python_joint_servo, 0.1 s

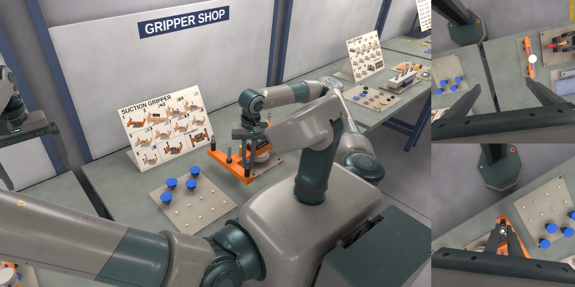R joints 97 44 -83 130 -78 96 -59, 453 -178 169, 0 0 -100, 57 82 0, 19. L joints -23 131 31 88 127 -92 18, 544 471 376, 0 0 -100, 0 100 0, 128. Torso joints 684. Base. Camera -194 397 887, 67 -44 -59, -56 -83 -2
right.servo_j([1.691, 0.760, -1.443, 2.261, -1.367, 1.674, -1.023])
right.gripper.move(0.019)
left.servo_j([-0.403, 2.291, 0.536, 1.536, 2.221, -1.604, 0.317])
left.gripper.move(0.128)
torso.move(0.684)
base.move(0.000, 0.000, 0.000)

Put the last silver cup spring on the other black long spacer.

right.servo_j([1.671, 0.760, -1.455, 2.273, -1.396, 1.666, -1.015])
right.gripper.move(0.000)
